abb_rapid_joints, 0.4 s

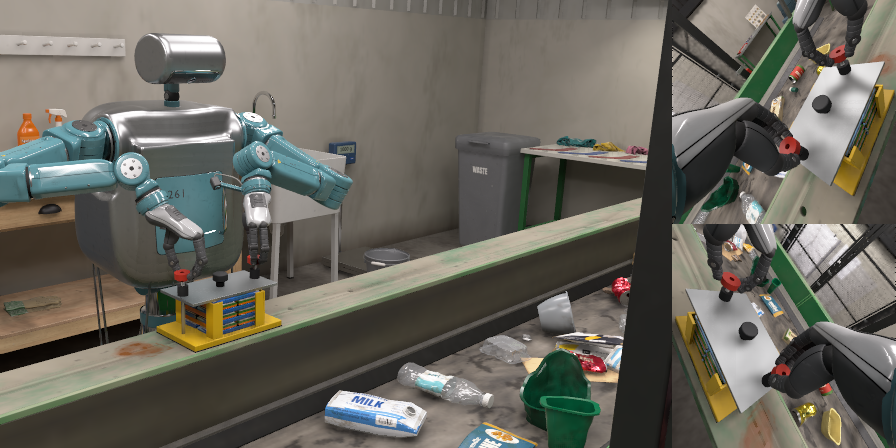R joints 74 69 -70 130 -117 65 -143, 432 -224 144, 0 0 -100, 89 45 0, 17, tips 17 32 123, 21 61 124, 4 65 125. L joints 72 12 -70 112 40 -93 58, 435 -46 144, 0 0 -100, -89 46 0, 22, tips 15 -27 124, 21 -65 126, 4 -63 125. Torso joints 355. Base. Camera 1643 -1041 593, -68 70 -23, 71 70 3
T_ROB_R: MoveAbsJ [74.2,68.6,-69.5,130.3,-116.6,64.9,-142.7], vmax, fine, tool0;
T_ROB_R: g_MoveTo 16.6;
T_ROB_R: Set_thumb [16.9,31.7,123.0];
T_ROB_R: Set_index [20.6,61.3,124.1];
T_ROB_R: Set_middle [4.2,65.3,124.7];
T_ROB_L: MoveAbsJ [72.3,12.4,-70.1,112.0,40.3,-92.9,58.1], vmax, fine, tool0;
T_ROB_L: g_MoveTo 22.0;
T_ROB_L: Set_thumb [14.7,-27.2,124.2];
T_ROB_L: Set_index [21.5,-65.2,125.7];
T_ROB_L: Set_middle [3.7,-63.2,124.9];
Set_torso [354.7];
Set_base [0.0,0.0,0.0];

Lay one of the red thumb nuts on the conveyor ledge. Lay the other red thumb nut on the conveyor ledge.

T_ROB_R: MoveAbsJ [75.1,68.8,-68.8,130.4,-115.3,65.8,-143.1], vmax, fine, tool0;
T_ROB_R: g_MoveTo 2.5;
T_ROB_R: Set_thumb [16.7,48.6,116.8];
T_ROB_R: Set_index [20.0,48.1,119.1];
T_ROB_R: Set_middle [4.6,56.7,121.6];
T_ROB_L: MoveAbsJ [72.9,12.1,-69.5,112.1,41.1,-93.7,58.0], vmax, fine, tool0;
T_ROB_L: g_MoveTo 7.4;
T_ROB_L: Set_thumb [17.9,-52.2,115.7];
T_ROB_L: Set_index [20.3,-46.6,119.5];
T_ROB_L: Set_middle [4.1,-56.3,122.3];
Set_base [-0.1,0.1,0.0];
